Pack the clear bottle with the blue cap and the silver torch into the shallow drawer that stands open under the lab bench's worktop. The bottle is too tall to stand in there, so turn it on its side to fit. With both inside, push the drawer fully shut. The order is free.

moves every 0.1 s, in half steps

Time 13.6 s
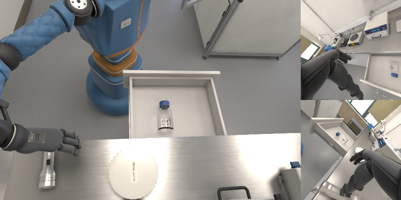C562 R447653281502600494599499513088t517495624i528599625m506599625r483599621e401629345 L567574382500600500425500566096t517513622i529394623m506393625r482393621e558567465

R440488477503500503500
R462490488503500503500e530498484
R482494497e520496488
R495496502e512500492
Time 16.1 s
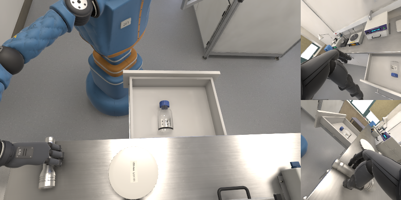C562 R437667276501600497599500513045t517515624i526576625m506577625r485577621e402630344 L567574382500600500425500566096t517513622i529394623m506393625r482393621e558567465

Rt500504500i499494500m500495500r500495500
Rt500504500i499494500m500495500r500495500
Rt500505500i499494500m500495500r500495500
Rt500505500i499494500m500495500r500495500
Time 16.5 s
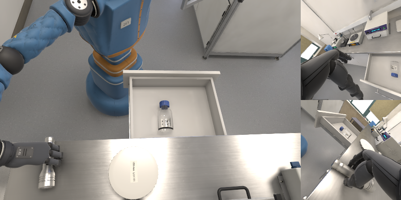C562 R437667276501600497599500513034t517520624i526569625m506571625r485571621e402630344 L567574382500600500425500566096t517513622i529394623m506393625r482393621e558567465

R499498504t500505500i499494500m500494500r500500499
Rt500506500i499494500m500495500r500502500
Rt500506500i499494500m500494500
Rt500506499i500496499m500498499r500499500
Rt501516496i499491497m500496498
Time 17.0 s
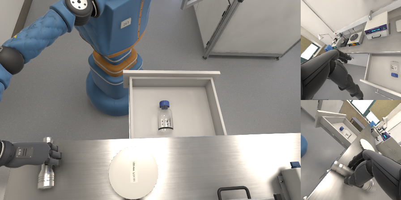C562 R437667276501600497599500513026t517523624i525564626m506566625r485572621e402630344 L567574382500600500425500566096t517513622i529394623m506393625r482393621e558567465

Rt503527492i499487495m500494497r500496499
R500494504t503528490i499485494m500492496r500496499
R500480504t503528490i499483494m500490496
R500464504m500490497
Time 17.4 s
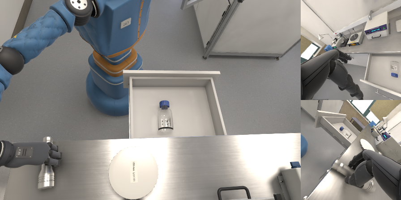C562 R437667276501600497599500513023t517526623i525564625m506566624r485569620e402630344 L567574382500600500425500566096t517513622i529394623m506393625r482393621e558567465

R500452506t503527491
R500446506
R500454504
R500468504
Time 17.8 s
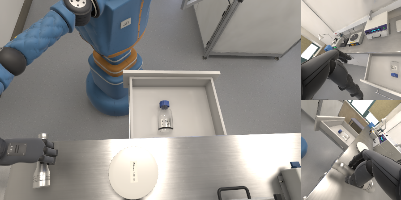C562 R437657276501600497599499513023t516526623i525564625m506566625r485569620e405630343 L567574382500600500425500566096t517513622i529394623m506393625r482393621e558567465

R500482504
hold
hold
hold
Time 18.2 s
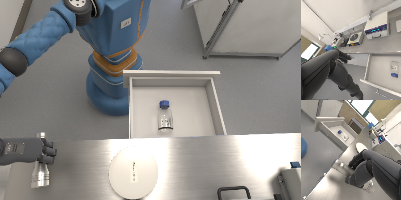C562 R437655276501600497599500513023t516526623i525564625m506566625r485569620e406629342 L567574382500600500425500566096t517513622i529394623m506393625r482393621e558567465

R524494509
R550492515
R573490522
R589488525498498499500
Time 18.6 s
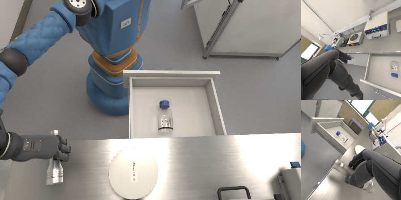C562 R450654279500600497599500513023t516526623i525564625m506566625r485569620e406630342 L567574382500600500425500566096t517513622i529394623m506393625r482393621e558567465

R600490530
R603490533
R602492537500498500500e526506488
R603494539
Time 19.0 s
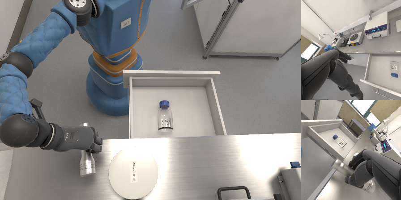C562 R473653286500600497599501515023t516526623i525564625m506566625r485569620e410632340 L567574382500600500425500566096t517513622i529394623m506393625r482393621e558567465

R601492543
R598496546
R597498548499498497500t504527491m500489495
R596500552
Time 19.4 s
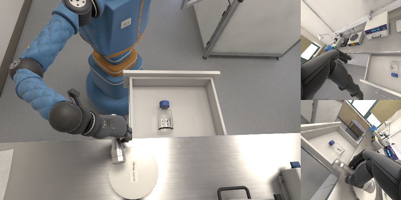C562 R492653294500600497599500515023t517526623i525564625m506566625r485569620e418634337 L567574382500600500425500566096t517513622i529394623m506393625r482393621e558567465

R594504557
R592506561
R588508566
R583510568e547510490
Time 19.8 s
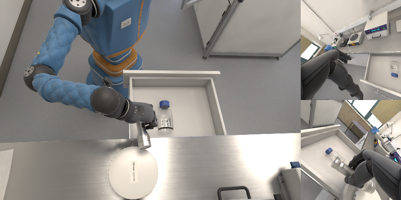C562 R516656309500600497599500516023t517526623i525564625m506566625r485568620e428637334 L567574382500600500425500566096t517513622i529394623m506393625r482393621e558567465

R581514569498498499500e548512493
R580518571e552514494
R577526572e553518497
R576532570e556522498
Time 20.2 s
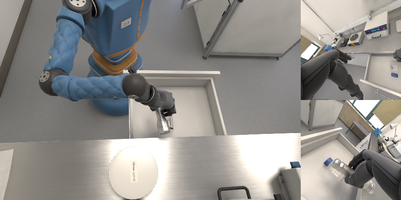C562 R534662324500600496599501516023t517526623i525564625m506566625r485568620e438640333 L567574382500600500425500566096t517513622i529394623m506393625r482393621e557567465

R576542565e558524501
R573548560
R570554557
R567562554
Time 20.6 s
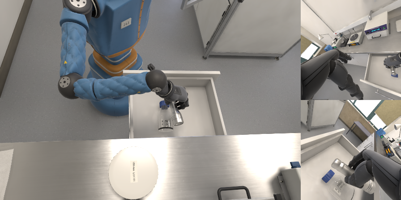C562 R550675337500600496599501516023t517526623i525564625m506566625r485568620e451646333 L567574382500600500425500566096t517513622i529394623m506393625r482393621e557567465

R562570550
R558574544
R553576535
R544574530
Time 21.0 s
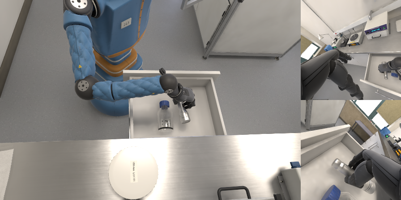C562 R562690345500600496599501516023t517526623i525564625m506566625r485568620e462655337 L567574382500600500425500566096t517513622i529394623m506393625r482393621e557567465

R527560519
R512546509
R503534503
R499526502
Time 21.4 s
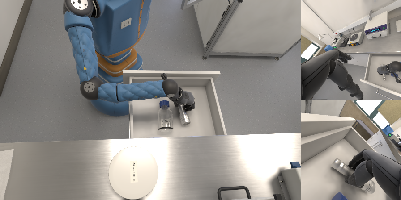C562 R566702347500600496599500516023t517526623i525564625m506566625r485568620e465660340 L567574382500600500425500566096t517513622i529394623m506393625r482393621e557567465

R499512502
R499502502500498500500
hold
R497500501500500500500
hold
